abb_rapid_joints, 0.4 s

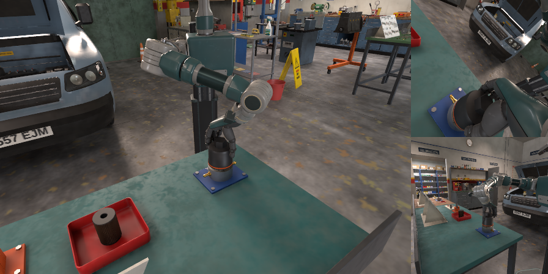R joints 100 5 -111 68 -64 111 14, 518 -10 112, 0 0 -100, -71 -71 0, 76, tips 17 2 125, 22 94 126, 4 93 125, -13 89 121, -28 89 109. Torso joints 681. Base. Camera 1160 -119 531, -86 8 -50, 11 99 -3
MoveAbsJ [100.2,5.4,-111.4,67.8,-64.2,111.5,13.7], vmax, fine, tool0;
g_MoveTo 75.7;
Set_thumb [17.2,2.4,124.8];
Set_index [21.7,93.5,125.9];
Set_middle [4.1,92.8,125.3];
Set_ring [-12.7,89.1,121.4];
Set_little [-27.7,89.4,109.2];
Set_torso [680.7];
Set_base [0.0,0.0,0.0];

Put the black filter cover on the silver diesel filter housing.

MoveAbsJ [105.4,6.8,-114.0,84.9,-81.7,105.9,-15.3], vmax, fine, tool0;
g_MoveTo 87.0;
Set_thumb [15.5,-6.5,124.3];
Set_index [21.5,100.3,125.8];
Set_middle [4.1,100.9,125.3];
Set_ring [-12.7,98.7,121.5];
Set_little [-27.7,98.2,105.3];
Set_base [-0.1,0.1,0.0];
